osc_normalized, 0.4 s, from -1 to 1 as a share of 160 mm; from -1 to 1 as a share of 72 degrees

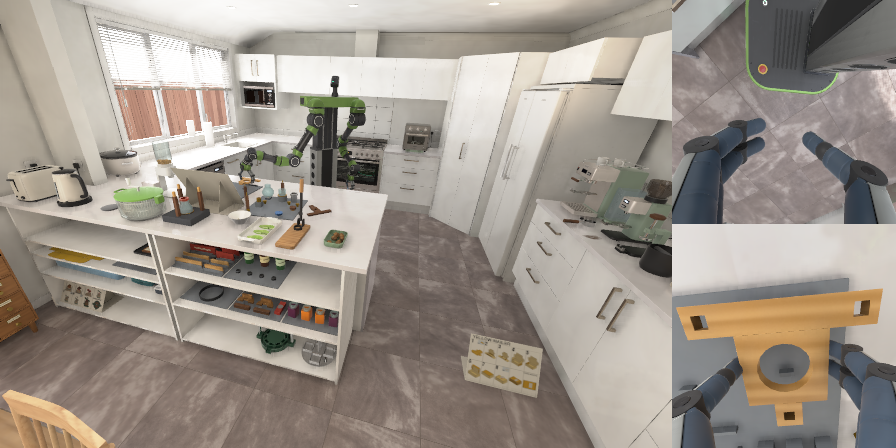R -25 -806 969, 1 0 -100, 80 60 1, 83, tips 0 -50 145, 12 50 146, -12 50 146. L 36 218 762, 0 0 -100, -100 0 0, 40, tips 0 29 145, 12 -28 146, -12 -28 146. Base. Camera 2180 -1500 1675, -73 53 -44, 57 82 4

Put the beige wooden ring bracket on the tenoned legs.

[0.021, -0.161, 0.220, 0.019, -0.093, -0.205, -0.08, 0.000, 0.000, 0.000, 0.000, 0.000, 0.000, 0.000, 0.000, 0.000, 0.000, 0.000, 0.000, 0.000, 0.000, 0.000, 0.37, 0.000, 0.000, 0.000, 0.000, 0.000, 0.000, 0.000, 0.000, 0.000, 0.000, 0.000, 0.000]
